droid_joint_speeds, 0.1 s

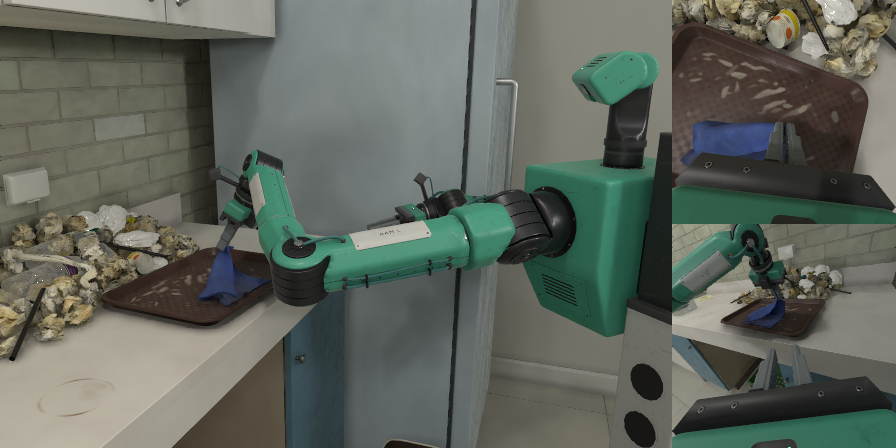R joints 71 1 -80 103 30 -36 -137, 473 322 104, 27 94 -23, 96 -27 0, 20. L joints 46 78 -28 96 -124 94 58, 562 673 87, 31 39 -86, 79 -62 0, 4. Torso joints 540. Camera -737 995 481, 87 -41 -25, -43 -90 0

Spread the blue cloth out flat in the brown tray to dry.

[0.00, 0.00, 0.00, 0.00, 0.00, 0.00, 0.00, 0.82, 0.24, -0.32, -0.06, -0.68, 0.07, -0.01, -0.73, 0.95, 0.000]
